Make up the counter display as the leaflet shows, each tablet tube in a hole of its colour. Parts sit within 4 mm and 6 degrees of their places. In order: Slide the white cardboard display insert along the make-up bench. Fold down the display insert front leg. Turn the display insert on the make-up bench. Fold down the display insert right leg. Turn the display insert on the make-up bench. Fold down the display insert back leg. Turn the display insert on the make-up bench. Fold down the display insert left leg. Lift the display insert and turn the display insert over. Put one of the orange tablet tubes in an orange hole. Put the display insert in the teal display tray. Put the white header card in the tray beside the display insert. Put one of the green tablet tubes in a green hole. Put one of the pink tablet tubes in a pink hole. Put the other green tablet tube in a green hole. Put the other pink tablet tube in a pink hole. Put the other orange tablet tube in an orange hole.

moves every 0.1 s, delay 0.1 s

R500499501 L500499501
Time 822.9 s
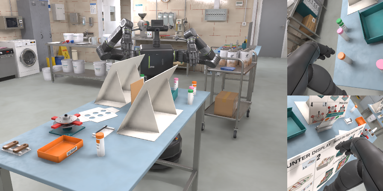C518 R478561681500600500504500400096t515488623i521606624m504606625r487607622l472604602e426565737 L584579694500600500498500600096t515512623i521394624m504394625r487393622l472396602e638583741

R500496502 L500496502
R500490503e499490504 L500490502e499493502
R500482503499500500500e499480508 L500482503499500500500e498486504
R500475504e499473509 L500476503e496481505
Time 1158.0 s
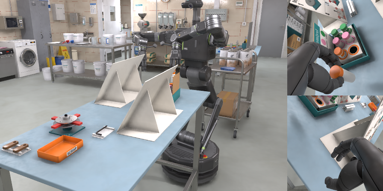C518 R503597731500600500496500400045t515517624i524578625m506577625r490540566l478539560e488544833 L550587679500600500524500597023t515472624i524436625m506433626r490457556l478458550e610512654

L480499472500509501500
L484499467500508501500
L487500467500507501500e511503494
L488502467500505501500
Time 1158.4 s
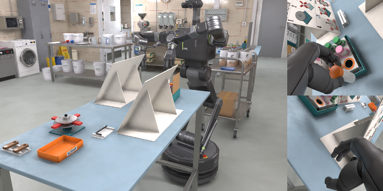C518 R503597731500600500496500400045t515517624i524578625m506577625r490540566l478539560e488544833 L541587670500600500535500594023t515472624i524436625m506433626r490457556l478458550e612514652

L490505473499503501500
L494510483
L498510492
L501505497500500500500
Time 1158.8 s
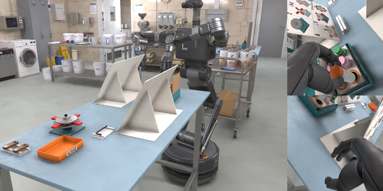C518 R503597731500600500496500400045t515517624i524578625m506577625r490540566l479539560e488544833 L536590659500600500540500592023t515472624i524436625m506433626r490457556l478458550e614517650

hold
L502499500
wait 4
L502499501
hold
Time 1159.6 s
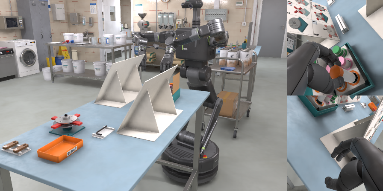C518 R503597731500600500496500400045t515517624i524578625m506577625r490540566l478539560e488544833 L536591658500600500540500592023t515472624i524436625m506433626r490457556l478458550e614518650

hold
hold
L501500499
L500502498
L500504498
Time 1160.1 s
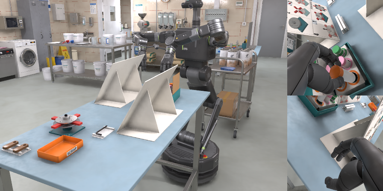C518 R503597731500600500496500400045t515517624i524578625m506577625r490540566l478539560e488544833 L536592658500600500540500592023t515472624i524436625m506433626r490457556l478458550e614518650

L500504498
L501504499t501484495i498508497
L501503500
L502503500
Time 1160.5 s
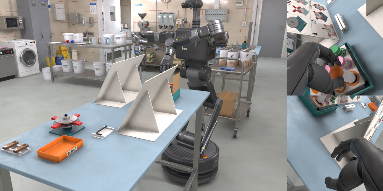C518 R503597731500600500496500400045t515517624i524578625m506577625r490540566l478539560e488544833 L536594658500600500540500592023t515473624i524436625m506433626r490457556l478458550e613519650

L501503500t501480494i498509497m500510496
L501503500t502477493i498511497m500512496
L501502500t502475492
L502502500
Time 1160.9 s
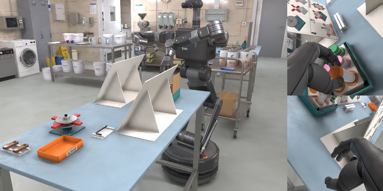C518 R503597731500600500496500400045t515517624i524578625m506577625r490540566l478539560e488544833 L535595658500600500540500592023t515473624i524437625m506433625r490457556l478458550e613520650

L502502500t502477492
L502503500t502479493
L501504500t502480494i498510497m500511496
L501505500t502481495
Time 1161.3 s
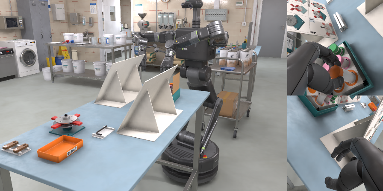C518 R503597731500600500496500400045t515517624i524578625m506577625r490540566l478539560e488544833 L536597658500600500540500592023t515472624i524436625m506433626r490457556l478458550e613521649

L501505500
L502505500t501482495i498509497m499510496
L502505500t501483495e498500501
L502505500i499508498m500509497
